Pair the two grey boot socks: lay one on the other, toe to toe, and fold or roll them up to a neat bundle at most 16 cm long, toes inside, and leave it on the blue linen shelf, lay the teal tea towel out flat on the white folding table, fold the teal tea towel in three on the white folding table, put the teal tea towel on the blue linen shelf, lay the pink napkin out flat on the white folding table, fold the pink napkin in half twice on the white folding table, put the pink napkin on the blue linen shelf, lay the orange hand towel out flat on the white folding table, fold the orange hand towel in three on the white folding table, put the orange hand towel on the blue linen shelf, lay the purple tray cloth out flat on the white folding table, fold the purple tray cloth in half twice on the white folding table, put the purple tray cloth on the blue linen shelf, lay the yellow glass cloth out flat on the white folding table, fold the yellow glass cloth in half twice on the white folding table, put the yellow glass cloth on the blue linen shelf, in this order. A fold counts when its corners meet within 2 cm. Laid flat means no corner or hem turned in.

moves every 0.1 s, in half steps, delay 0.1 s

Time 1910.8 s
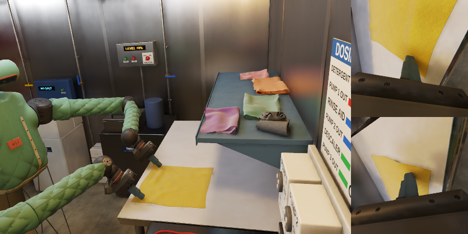C520 R450680510570571491429570508000e338637412 L466680575567571480432570520000e407634710

R496502499
L496500499
R493502499 L492500501
R489500501 L487500502
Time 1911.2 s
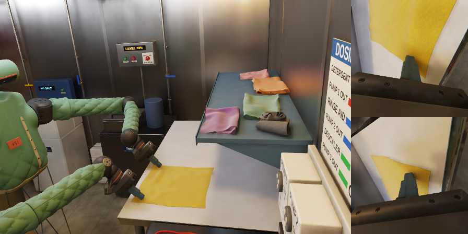C520 R450680510570571491430571508000e338637412 L466680575567571480432570520000e407634710

R485500503 L483500504
R482502503 L478500505
R479500503 L474500506500500500500
R476500503 L471500507
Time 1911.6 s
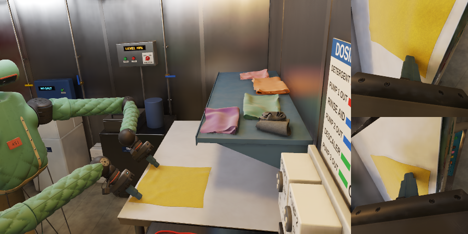C520 R447680510570571491430571508000e337638412 L462680576567571479432570520000e406635711

R475500505 L469500508
R476502503 L469500508
R476502503 L471500507
R477500502 L475500505
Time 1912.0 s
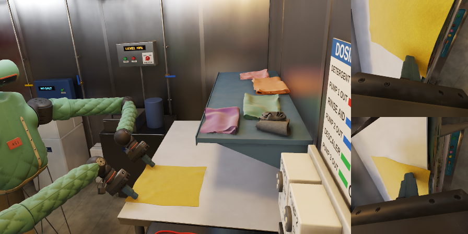C520 R443680511570571492430571508000e335638411 L456680577567571479432571520000e405635713

R480502502 L478500505
R486502501 L483502504
R490500502 L487500502
R494500500
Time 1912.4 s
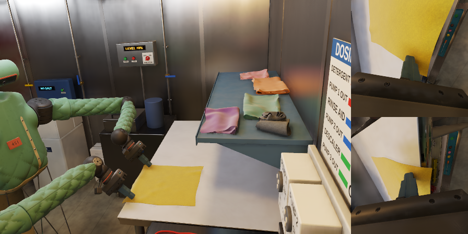C520 R439680512570571491430571508000e334639410 L452680578568571479432571520000e404636715

L496500502
hold
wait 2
R496492499 L494490500
R494482500 L494480500
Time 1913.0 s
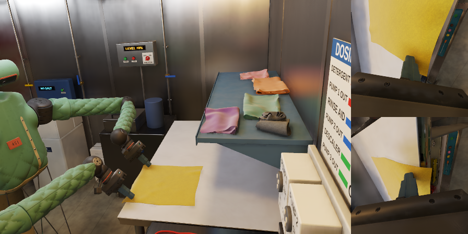C520 R439680512570571491430571508000e334639410 L452680578567571479432570520000e404636715

R494472500 L496472499
R494468500500500500514 L494470498500500500514
R489474501500500500509 L489476501500500500509
R482480506500500500524 L484480507500500497522
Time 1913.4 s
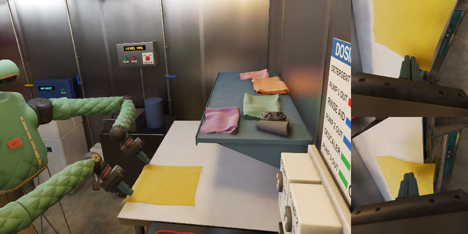C520 R438675512570571491429570508011e334637410 L451675578567571479432570520012e404634715

R472484508 L475484510
R464486511500500500532 L468486512500500497536
R463488513 L467488511500500497500
R464490511501500498516 L467488511500500497520
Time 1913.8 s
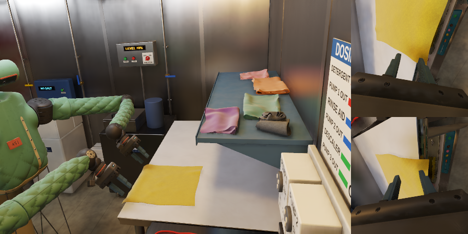C520 R432672514570571492429570508044e333636409 L446672581569570479433572520044e402633717

R471492509 L474490509
R479496506500500500513 L484494507498500499513
R490508502 L492506503
R497522500500500500512 L497520500500500500512
